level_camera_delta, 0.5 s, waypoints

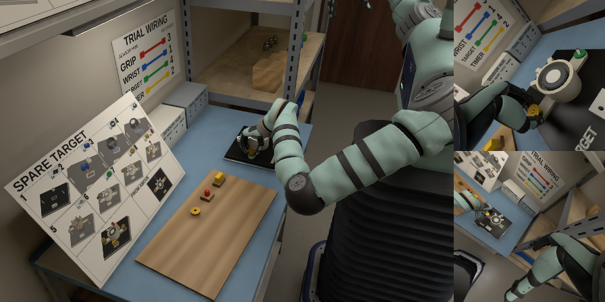R 350 278 1018, 30 94 -18, -81 34 47, 81, tips 13 -10 103, 18 89 104, 3 90 105. L 76 666 869, -1 100 0, 85 0 -53, 17, tips 15 -22 104, 20 -54 105, 5 -51 104. Base. Camera 712, 0 61 79, 100 0 0

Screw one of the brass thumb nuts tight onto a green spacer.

R500500500t500500500i500500500m500500500 L500499500500532499485t498470487i498515495m499511495 B500500500
